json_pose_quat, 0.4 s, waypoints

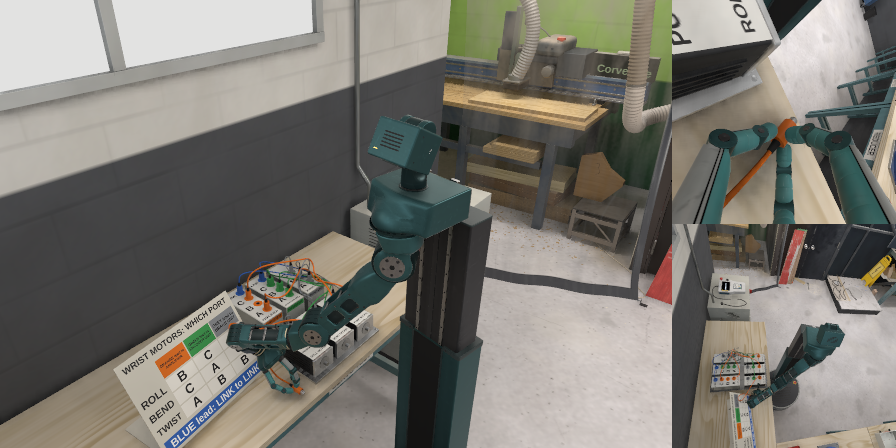R 246 -259 37, -25 68 -69, 72 61 34, 14, tips 0 -18 152, 9 5 149, -15 9 152. Base. Camera 852 757 1252, -54 -69 -48, -78 62 -2
{"arm": {"position": [0.246, -0.259, 0.037], "rotation": [0.262, -0.329, -0.857, -0.297], "gripper": 0.014, "thumb": [0.000, -0.018, 0.152], "index": [0.009, 0.005, 0.149], "middle": [-0.015, 0.009, 0.152]}, "base": [0.000, 0.000, 0.000]}

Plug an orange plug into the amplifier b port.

{"arm": {"position": [0.249, -0.259, 0.043], "rotation": [0.268, -0.246, -0.896, -0.255], "gripper": 0.000, "thumb": [-0.001, -0.007, 0.147], "index": [0.008, 0.005, 0.148], "middle": [-0.002, -0.002, 0.144]}}
